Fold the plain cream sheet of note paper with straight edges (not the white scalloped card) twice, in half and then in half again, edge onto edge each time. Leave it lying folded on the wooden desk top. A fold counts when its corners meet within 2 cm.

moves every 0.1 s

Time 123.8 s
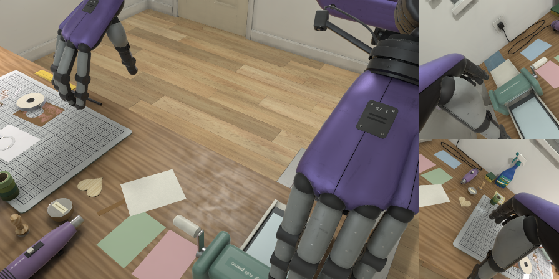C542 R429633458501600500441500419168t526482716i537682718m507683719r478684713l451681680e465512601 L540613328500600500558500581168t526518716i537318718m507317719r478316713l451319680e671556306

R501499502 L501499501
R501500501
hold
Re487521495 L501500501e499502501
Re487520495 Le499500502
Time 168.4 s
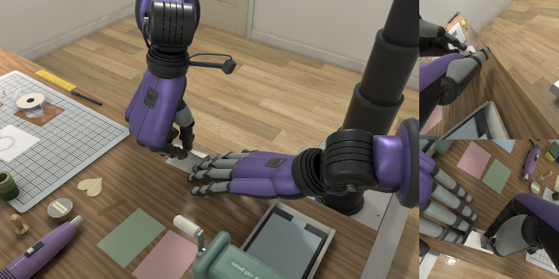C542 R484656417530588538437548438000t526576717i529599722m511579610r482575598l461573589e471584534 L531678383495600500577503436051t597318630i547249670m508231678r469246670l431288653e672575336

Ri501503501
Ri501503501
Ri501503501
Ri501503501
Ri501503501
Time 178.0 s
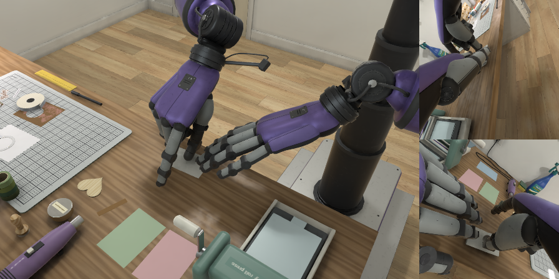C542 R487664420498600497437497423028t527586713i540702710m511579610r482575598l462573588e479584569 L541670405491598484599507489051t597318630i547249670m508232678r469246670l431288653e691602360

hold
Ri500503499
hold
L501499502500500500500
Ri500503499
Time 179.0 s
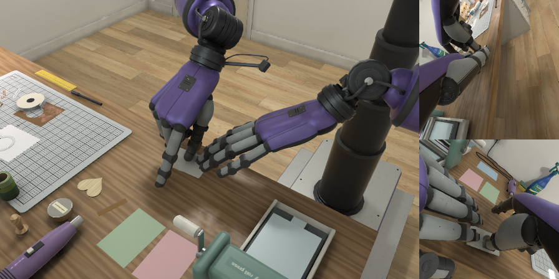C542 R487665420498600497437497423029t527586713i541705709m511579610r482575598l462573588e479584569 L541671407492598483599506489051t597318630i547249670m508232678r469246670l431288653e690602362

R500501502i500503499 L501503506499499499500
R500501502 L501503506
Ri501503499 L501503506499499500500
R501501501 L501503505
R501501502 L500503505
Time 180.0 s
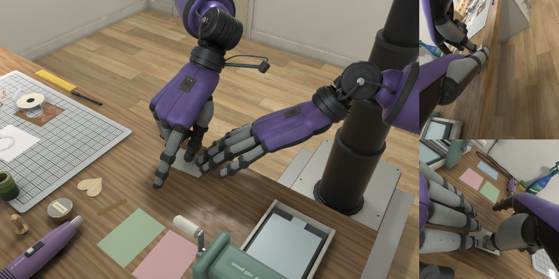C542 R487666420498600497437497423034t528587713i542715703m511579610r482575598l462573588e479584570 L540675410493598482599505491051t597318630i547249670m508232678r469246670l431288653e688605366

Ri500503498 L500505501
Ri500504498 L501505502
Ri500504497 L500504501
L500504501
Ri500502498 L501504501
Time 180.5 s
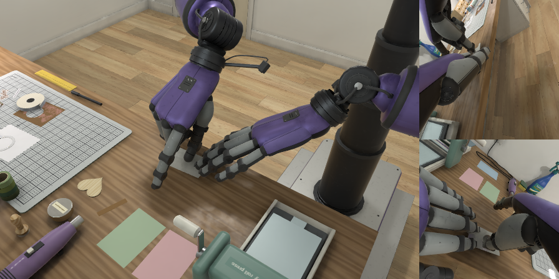C542 R487666420498600497437497423036t528587713i542719699m511579610r482575598l462573588e479584570 L540678410493598482599505491051t597318630i547249670m508232678r469246670l431288653e688606367

Ri501505496
Ri501506496 L501501501
Ri501506496
Ri501506496
hold
Ri500502498 L501500501
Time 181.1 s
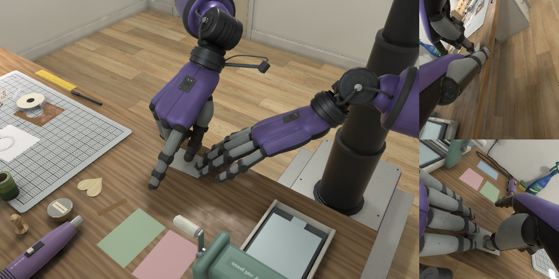C542 R487666420498600497437497423041t528587713i544730692m511579610r482575598l462573588e479584570 L540678410493598482599505491051t597318630i547249670m508232678r469246670l431288653e689606367

Ri500502498 L501502501
L501504501
Ri500503497 L501504501
Ri500503497 L501504501
Ri500504497 L501504501
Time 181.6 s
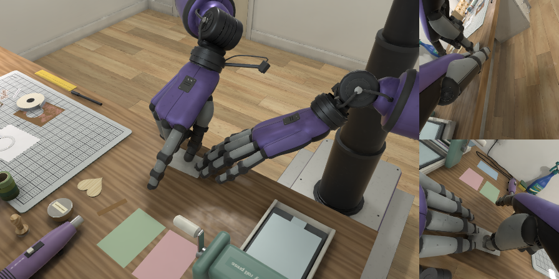C542 R487666420498600497437497423043t528587713i544733688m511579610r482575598l462573588e479584570 L540680410492598482599507491052t597318630i546248669m507231677r469246670l431288653e690606368

hold
Ri500501499 L501503500499500498500i501501501m501501502
Ri500502498
hold
Ri500502498 L501503501i501502502m500502503
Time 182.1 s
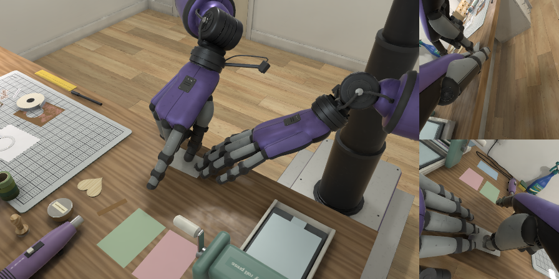C542 R487666420498600497437497423044t528587713i544735687m511579610r482575598l462573588e479584570 L540680410491598482599508491053t597318630i546248668m508230677r469246670l431288653e691607368

Ri500502498
L501503501i501502503m500503503
Ri500502498 L501503500m500503503
Ri500502498 Lm500503504
Li501503503m501503504
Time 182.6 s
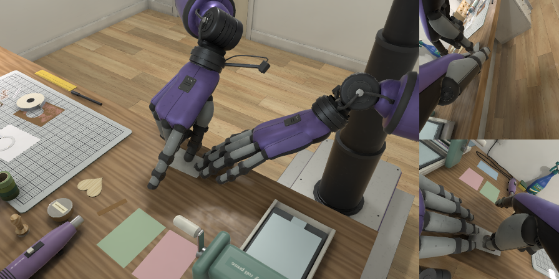C542 R487666420498600497437497423042t528587713i543731691m511579610r482575598l462573588e479584570 L540681410490598482599508491053t597318630i547248669m507230678r469246670l431288653e691607369

Ri500503498 Lm501504504
hold
R500496501
R500490502i501502498 Li501502503
R499486503i501502498
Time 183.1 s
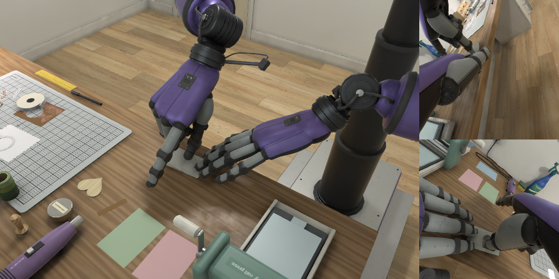C542 R487663420498600497437496423044t527587713i544735687m511579610r482575598l462573588e479583570 L540681410490598482599509491052t597318630i547249669m508231678r469246670l431288653e691607369

R499486504
R497489506500498500500
R494491509501495500500 Li500503503m501503504
R491492513501491500500e481475505
R488492516501489499500
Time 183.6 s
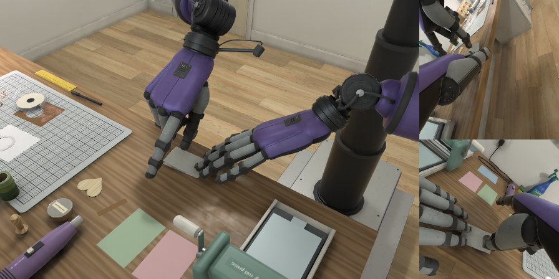C542 R484658425497600498444497417044t527587713i544736686m511579610r482575598l462573588e474576574 L540681410490598482599509491051t597318630i547249670m508232679r469246670l431288653e691607369

R486492519501486498500
R484492521501484498500
R483492522500483499500
R483493523500482498500
R484495522500483498500 Li500502502
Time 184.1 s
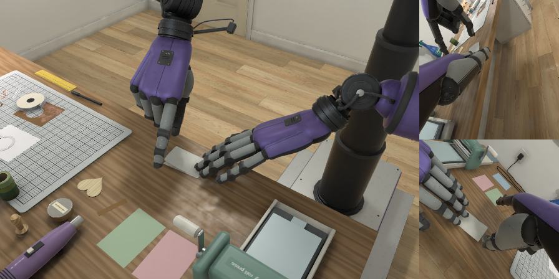C542 R476655436498600500474500403044t527587713i544736686m511579610r482575598l462573588e462550585 L540681410490598482599509491051t597318630i547249670m508232679r469246670l431288653e691607369

R485496521499484498500
R488499520499485499500 Lm501503503
R489499519499486500500
R491499518500487500500
R491499518500487500500
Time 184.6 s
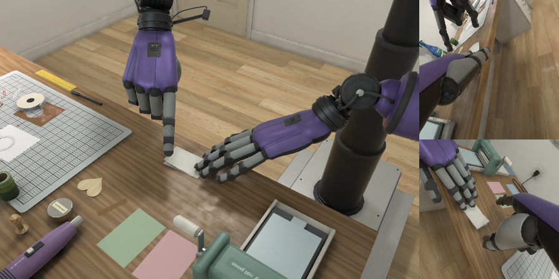C542 R470654445498600500503500400044t527587713i544736686m511579610r482575598l462573588e456531590 L540681410490598482599509491051t597318630i547249669m508232678r469246670l431288653e691607369

R492500517500487500500
R492501517499487500500
R494502515499488500500
R495503514499488501500
R496503513500488501500
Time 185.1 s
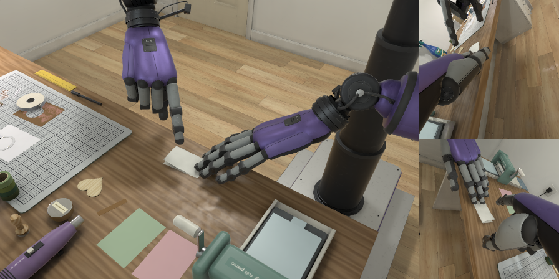C542 R467655452496600496528498404044t527587713i544736686m511579610r482575598l462573588e455521592 L540681410490598482599509491051t597318630i547249669m508232678r469246670l431288653e691607369

R496504513500489501500
R497504512500490501500
R497504512500491501500 Li499502502
R498504511500491500500
R498504510500492500500
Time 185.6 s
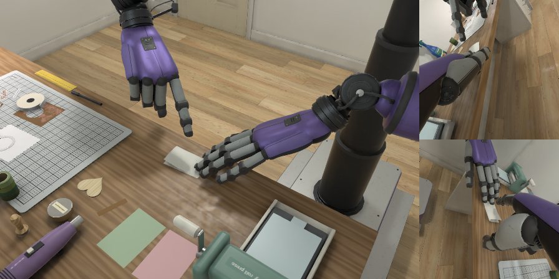C542 R465657458495600494546497411044t527587713i544736686m511579610r482575598l462573588e455519593 L540681410490598482599509491051t597318630i547249669m507232678r469246670l431288653e691607369

R499503507500495500500 Li500502503
R500502504500498500500
hold
hold
hold
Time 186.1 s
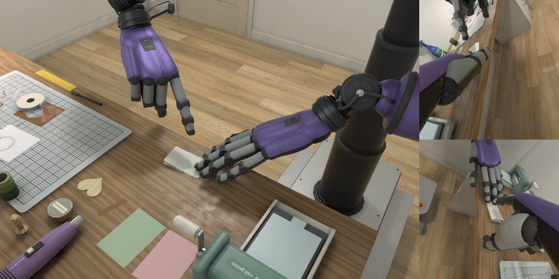C542 R465658459495600493549497413044t527587713i544736686m511579610r482575598l462573588e455519593 L540681410490598482599509491051t597318630i547249670m507232678r469246670l431288653e691607369

Rt507501500i500501499m500499501
Rt535508497i500505495m500492524r500497507l501499502
Rt567529481i501509491m497525586r500496556l502493523
Rt572555454i502512487m495614605r493554607l495513572
Rt542572434i502508491m497690540r485653583l475582588 Li500502502
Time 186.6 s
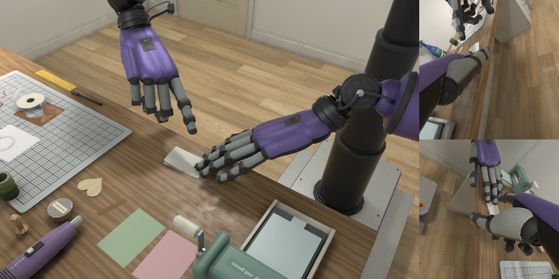C542 R465658459495600494549497413043t607627682i546747675m507646720r478596690l460570643e455520593 L540681410490598482599509491051t597318630i547249670m507232678r469246670l431288653e691607369

Rt504565438i502506492m500658480r488671518l466641539
Rt486540462i501503496r495612470l475618492
Rm501518483r501536476l492555474
Rt493505497m500506494r500514486l500514487
R500501500500499501500t497502499r500509490l499510490
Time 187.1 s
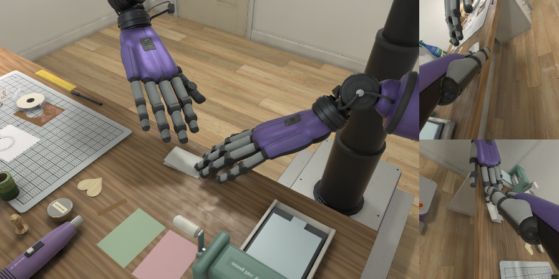C542 R465658459495600493549497413052t599681631i547751669m508768679r469749675l431708656e455519593 L540681410490598482599509491051t597318630i547249669m507232678r469246670l431288653e691607369

R499503497499498502500t498501500
R497505496499497502500
R496507496498497502500t498501500
R496508495498497502500
R498510496498496503500 Lm502503503
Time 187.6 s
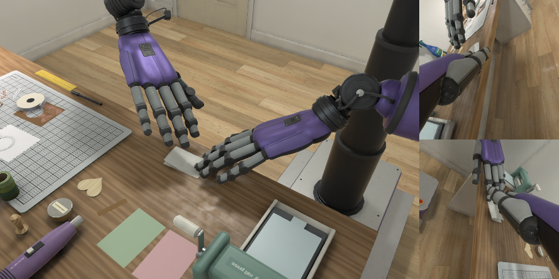C542 R463662456492599490555496416051t597682631i547751669m508768678r469753670l430715649e455524591 L540681410490598482599509491051t597318630i547249669m507232678r469246670l431288653e691607369

R497510495497496503500
R497510496497497503500t502499500
R497510496498498502500
R497511497498498502500t501500500
R498511497498498502500
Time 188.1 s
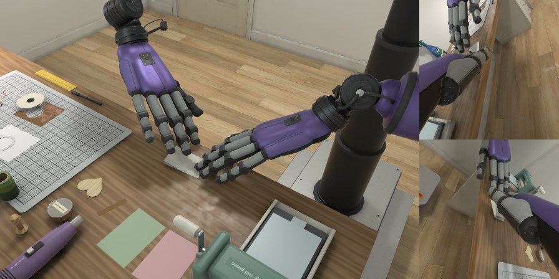C542 R461668453489598486560495420052t599681630i547751669m508768678r469753670l430715649e456530589 L540681410490598482599509491051t597318630i547249669m508232678r469246670l431288653e691607369

R499512498
R500512499500499501500t498501500 Lm501503504
R500511501t496501500
R501510501
R501510501t502499500
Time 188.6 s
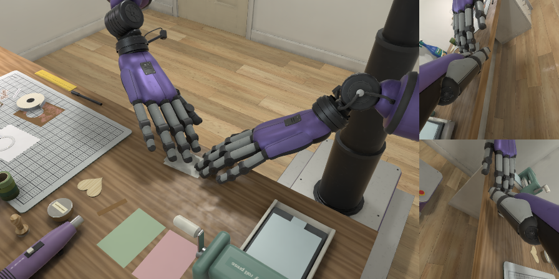C542 R461674453489598485561495421051t595682630i547751669m508768678r469753670l430715649e456535587 L540681410490598482599509491051t597318630i547249669m508232678r469246670l431288653e691607369

R501509500t502499500e499514489
R500508500t502500500
R500505500
hold
hold
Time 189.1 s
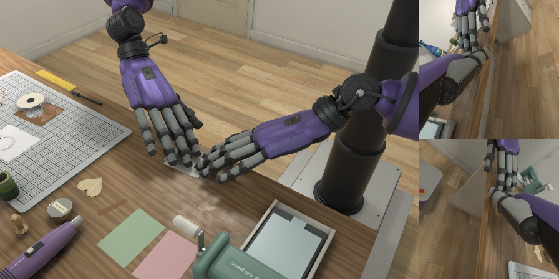C542 R460678453488598485561496421052t598682630i547751669m508768678r469753670l430715649e456537586 L540681410490598482599509491051t597318630i547249669m508232678r469246670l431288653e691607369

hold
hold
R500500501499500501500
R500502500497500501500
R500504500496500502500
R500506500496500503500
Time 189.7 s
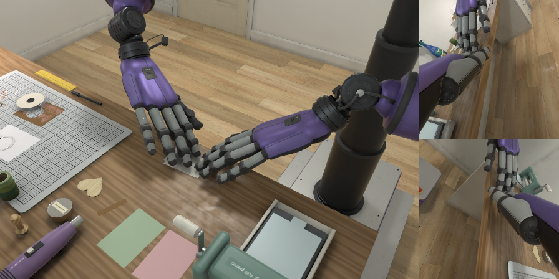C542 R460678452487598483561494421052t598682630i547751669m508768678r469753670l430715649e457538587 L540681410490598482599509491051t597318630i547249669m508232678r469246670l431288653e691607369

R500506499495500503500
R501504500497500502500
R500502501
R500502501
hold
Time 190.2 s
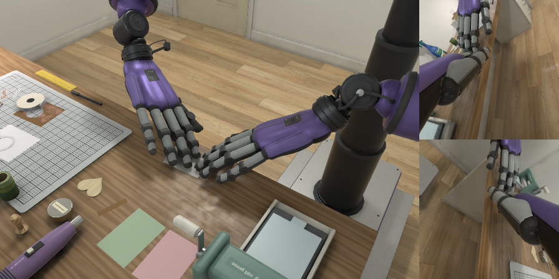C542 R460680451484596477561491421052t598682630i547752669m508768678r469753670l430715649e458539588 L540681410490598482599509491051t597318630i547249669m508232678r469246670l431288653e691607369

Ri500499501
R500500502
R499500503i500499502 Lm502503503
R496501504
R495501504
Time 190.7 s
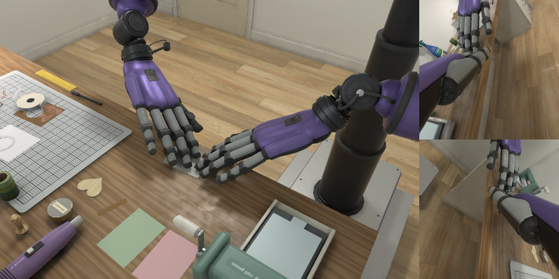C542 R459680451484596478561492421053t598682630i547753668m508769678r469753670l430715649e458539588 L540681410490598482599509491051t597318630i547249669m508232678r469246670l431288653e691607369

R494500504i500497503
R493501505
R492501506i500496503
R493502506i500497503
R493501506i501497504 Lm501503503
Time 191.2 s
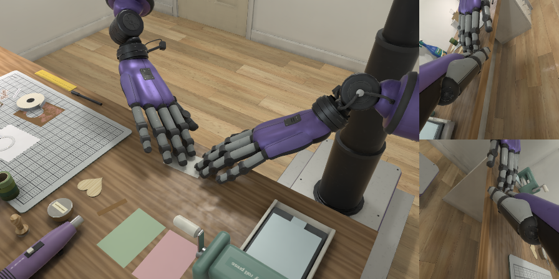C542 R456680453485596477561491421052t598682630i547752668m508769678r469753670l430715649e459539589 L540681410490598482599509491051t597318630i547249669m508232678r469246670l431288653e691607369

R492501506i501497504
R492501506
R492502507i500496504 Lm501503504
R492502507
R492501506i499496505
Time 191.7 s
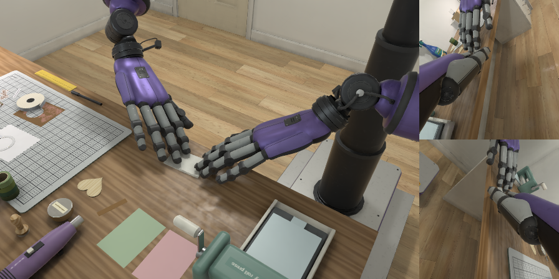C542 R452680455485596477561491422052t598682630i548751668m508769678r469753670l430715649e459539590 L540681410490598482599509491051t597318630i547249669m508232678r469246670l431288653e691607369

R493501506i499496505
R494502506
R494502506
R494502505
R495501505
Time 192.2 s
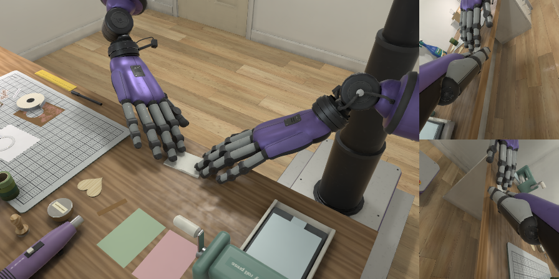C542 R449680457485596477561491422052t598682630i547751669m508769678r469753670l430715649e460539591 L540681410490598482599509491051t597318630i547249669m508232678r469246670l431288653e691607369

R497501504
hold
hold
Ri500495505 L502496500500500498500
L503490500501500500500
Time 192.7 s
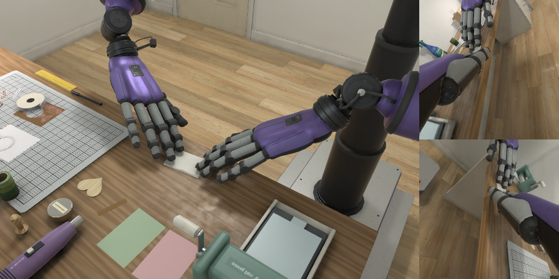C542 R448680457485596477561491421052t598682630i547751669m508769678r469753670l430715649e460539591 L540680410489598482599509491049t597318630i547251671m509234681r469246670l431288653e692607369

L503487499501500500500i500499500
R500501502502500501500 L502488498501500500500i500498499m499498498
L502489496500501500500i500499499m499497497
R500502502503500501500i501497504 L502489493500502500500i500499498
L503489488500503500500i500497496
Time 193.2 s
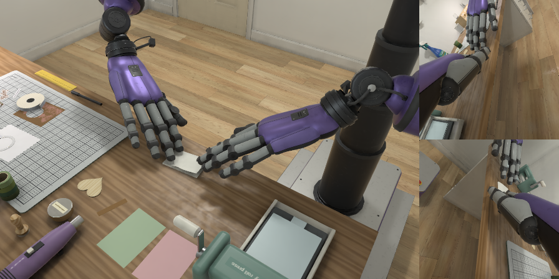C542 R448680457486597478561491422051t598682630i546750670m508769678r469753670l430715649e459539590 L541673408487598483599511489050t597318630i546252674m508232679r469246670l431288653e694605365

R501501503503501501500 L503489484501504499500i500496495
Ri501497503 L504491480501505499500
R501501502 L503492477500505499500i501497496
R501501502503500501500 L504493475500506499500i501497496e498474467
Ri501498503 L504493473501507499500
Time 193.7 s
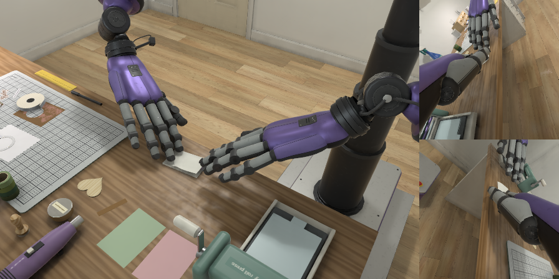C542 R449680458487597480561492421051t598682630i546750670m508769678r469753670l430715649e459538590 L543669396486598484597510478051t597318630i547250671m508232679r469246670l431288653e696596352

R500501502i501498503 L504494469501507498500
L505497470501507498500
R501501503502500502500 L505498472500507499500
R501501502503500501500i501498502 L504498476500506499500
L503498484
